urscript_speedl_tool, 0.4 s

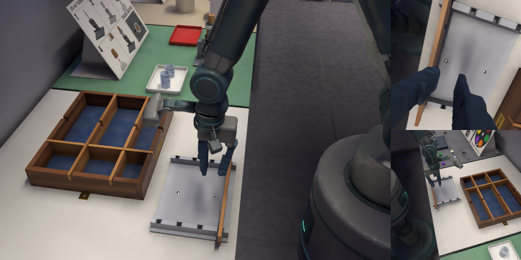R 33 651 666, -1 100 0, -99 -1 16, 26. Camera 1597, 0 63 78, 100 -1 0

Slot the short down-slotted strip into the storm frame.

speedl(in_tool([0.026, -0.085, 0.016, 0.00, 0.00, 0.00]), a=5)
rq_move(182)
